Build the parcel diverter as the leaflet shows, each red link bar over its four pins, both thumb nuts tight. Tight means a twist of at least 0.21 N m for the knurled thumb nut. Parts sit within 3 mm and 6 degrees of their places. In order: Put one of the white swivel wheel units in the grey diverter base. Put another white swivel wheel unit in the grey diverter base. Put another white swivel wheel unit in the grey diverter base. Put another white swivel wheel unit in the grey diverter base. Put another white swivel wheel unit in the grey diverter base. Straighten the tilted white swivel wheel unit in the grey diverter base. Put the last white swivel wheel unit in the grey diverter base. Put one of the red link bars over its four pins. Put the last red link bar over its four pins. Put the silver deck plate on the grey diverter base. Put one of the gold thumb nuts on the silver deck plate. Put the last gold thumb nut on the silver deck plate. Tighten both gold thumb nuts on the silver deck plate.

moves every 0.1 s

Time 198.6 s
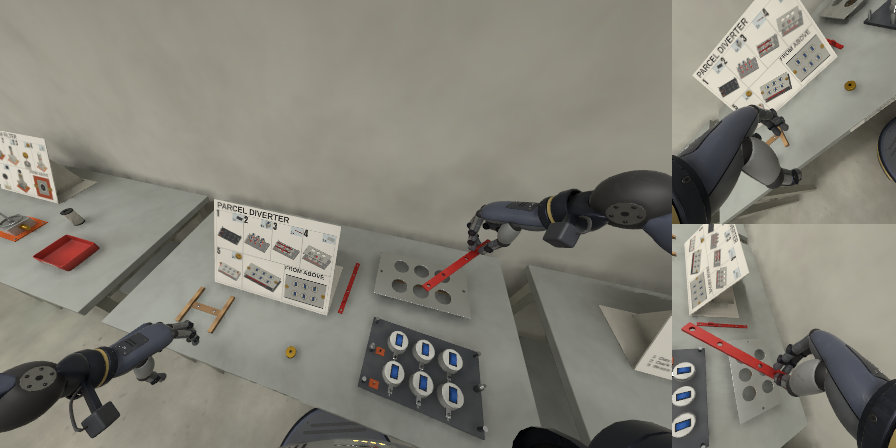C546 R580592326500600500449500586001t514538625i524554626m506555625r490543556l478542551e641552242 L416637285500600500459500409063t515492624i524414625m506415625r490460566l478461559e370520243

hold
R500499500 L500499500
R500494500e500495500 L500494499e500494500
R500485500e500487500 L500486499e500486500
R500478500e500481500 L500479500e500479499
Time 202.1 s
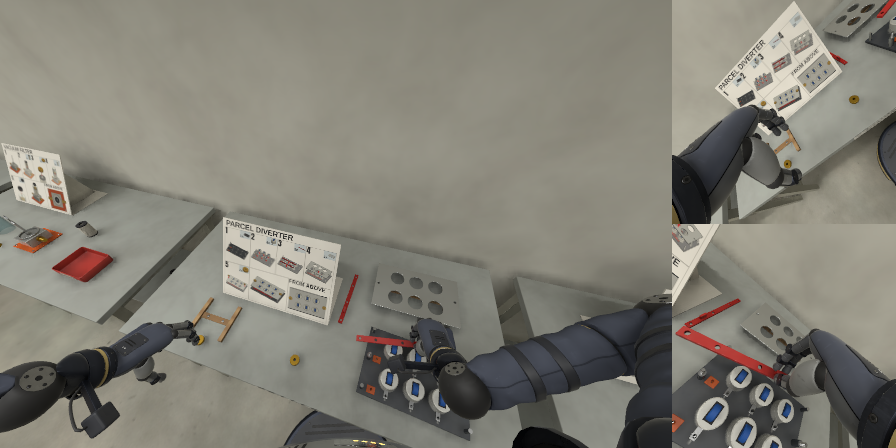C546 R556656294500600510521491597001t514538625i524553625m506555625r490543556l478542551e625580278 L416637285500600500459500409063t515492624i524414625m506415625r490460566l478461559e371520242

R511526444501509501500e501536466
R510525446501508501500e501533462
R510525449501508500500i499493497e501529460
R508527459500507500500e497523471
R506528471500504501500
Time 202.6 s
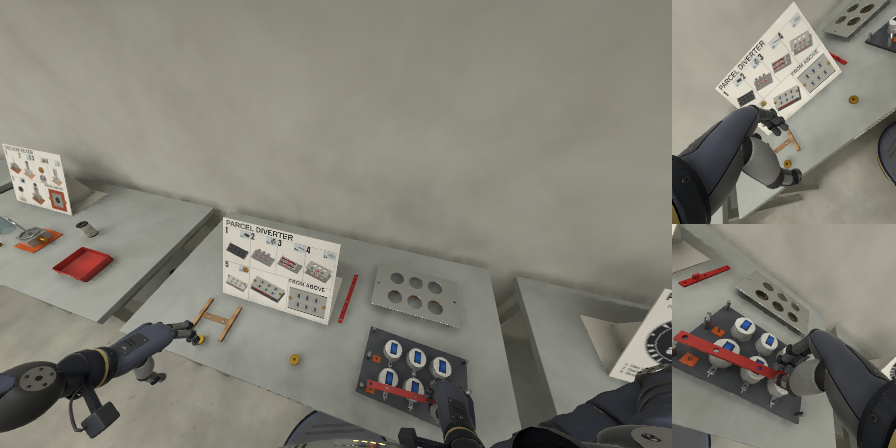C545 R561670268500599512535489593001t514538625i524553626m506555626r490543556l478542551e624597260 L416637285500600500459500409063t515492624i524414625m506415625r490460566l478461559e370520243

R503525485500502500500t503511496i498493497m500496498
R501520494t503512496
R500511499t503513496i498492497m500495498
hold
Rt503514495i498491496
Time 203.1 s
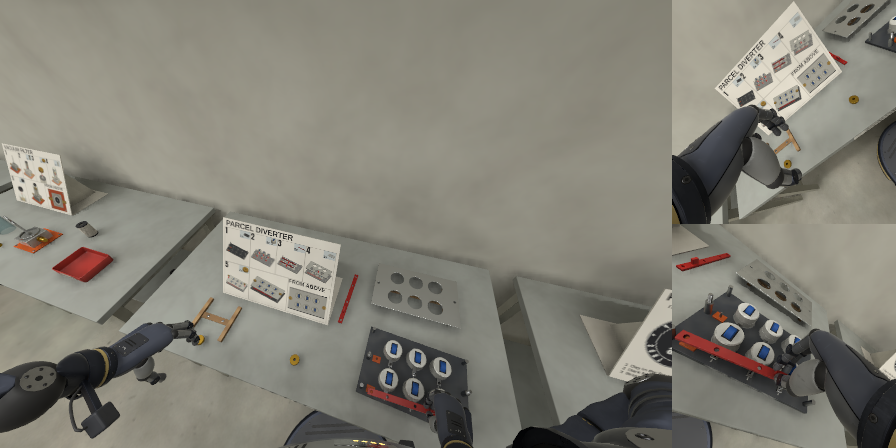C546 R561677265500599512536489593001t514538625i524553626m507555626r490543556l478542551e622601258 L416637285500600500459500409063t515492624i524414625m506415625r490460566l478461559e370520243

Rm499495497
R500500500500501501500t504515495
R501504500501504503500
R502509501501506504500m500495498
R501512501501504503500
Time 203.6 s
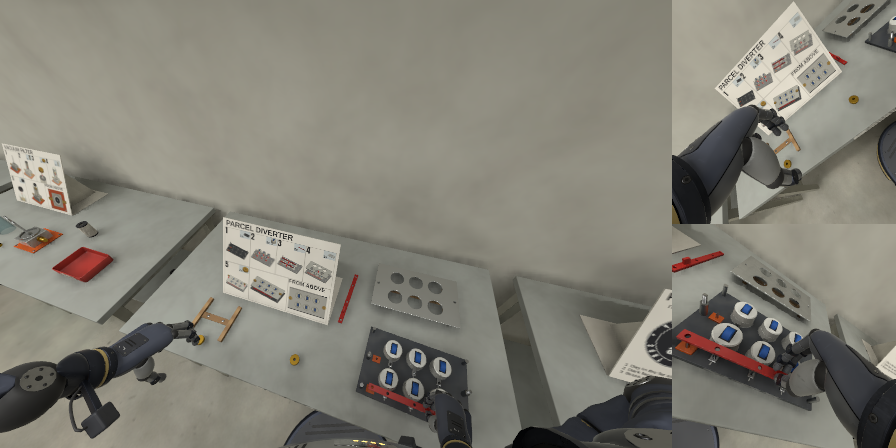C546 R561680266497599513542490590001t514538624i524553625m506555625r490543556l478542551e622601257 L416637285500600500459500409063t515492624i524414625m506415625r490460566l478461559e370520243

R500513500500502501500
R500508499
hold
hold
R500502500500499500500
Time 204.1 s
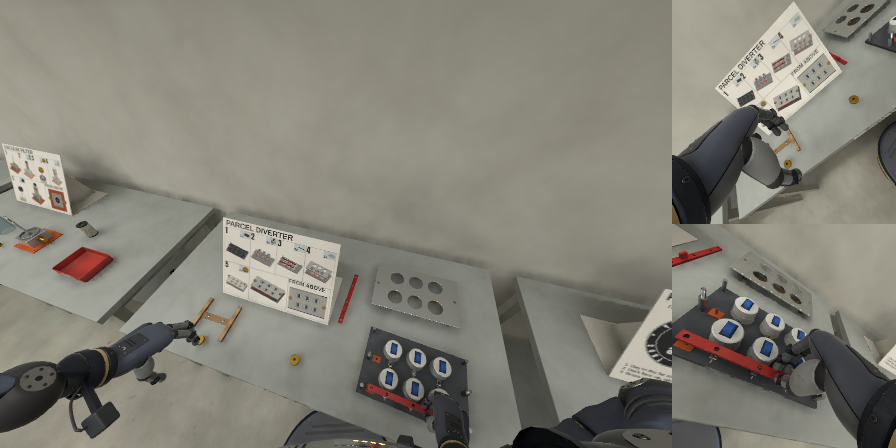C546 R561683266497599513543490590001t514538624i524553625m507555625r490543556l478542551e621603256 L416637285500600500459500409063t515492624i524414625m506415625r490460566l478461559e370520243

R500505501
R500506500
R500505500
R499504500
R499504500e497502504
